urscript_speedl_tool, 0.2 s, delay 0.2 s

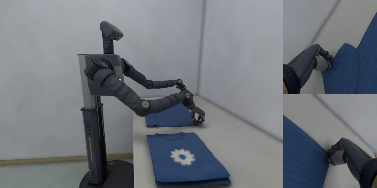R 372 431 936, 1 100 0, 100 -1 3, 1, tips 15 36 125, 21 52 126, 3 51 127, -13 47 121, -27 49 110. L 462 431 1418, 1 100 0, -87 1 49, 1, tips 15 -37 125, 21 -52 126, 4 -53 125, -12 -47 121, -27 -50 110. Base. Camera 447, 0 23 97, 100 2 0

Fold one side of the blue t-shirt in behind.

speedl(in_tool([0.000, 0.000, 0.000, 0.00, 0.00, 0.00]), a=5) # right
rq_move(255) # right
set_thumb([0.016, 0.085, -0.062]) # right
set_index([-0.003, -0.049, -0.036]) # right
set_middle([0.002, -0.028, -0.018]) # right
set_ring([0.000, 0.000, 0.000]) # right
set_little([0.000, 0.000, 0.000]) # right
speedl(in_tool([0.000, 0.000, 0.000, 0.00, 0.00, 0.00]), a=5) # left
rq_move(255) # left
set_thumb([0.000, -0.044, -0.009]) # left
set_index([-0.004, 0.016, -0.005]) # left
set_middle([-0.001, -0.001, -0.001]) # left
set_ring([0.000, 0.000, 0.000]) # left
set_little([0.000, 0.000, 0.000]) # left
set_base([0.000, 0.000, 0.00])
